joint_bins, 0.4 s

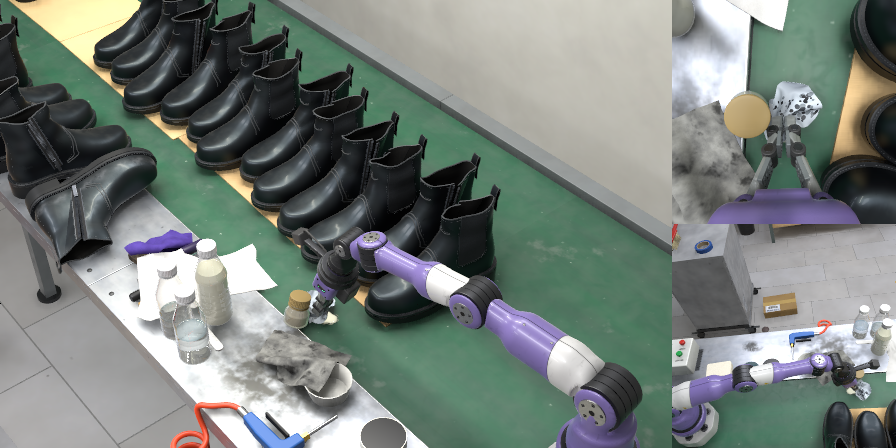R joints 36 75 27 0 57 0, 449 -327 17, 30 -22 -93, -59 -81 0, 1. Camera 211 1052 1402, 11 -75 -65, -99 -11 -4

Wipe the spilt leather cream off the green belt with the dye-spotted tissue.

127 125 135 128 130 128 0
